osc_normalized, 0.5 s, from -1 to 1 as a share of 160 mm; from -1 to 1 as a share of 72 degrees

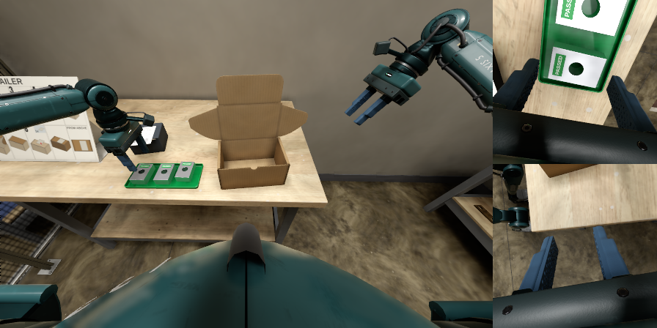R 524 -306 225, -6 50 -87, 100 9 -3, 40. L 490 351 90, 0 1 -100, -100 3 0, 76. Base. Head 0 47. Camera 109 0 469, 68 0 -73, 0 -100 0

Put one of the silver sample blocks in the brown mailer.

[0.000, 0.000, 0.000, 0.000, 0.000, 0.000, 0.27, -0.027, 0.099, -0.331, 0.000, 0.003, -0.004, -0.69, 0.000, 0.000, 0.000, 0.000, 0.000]
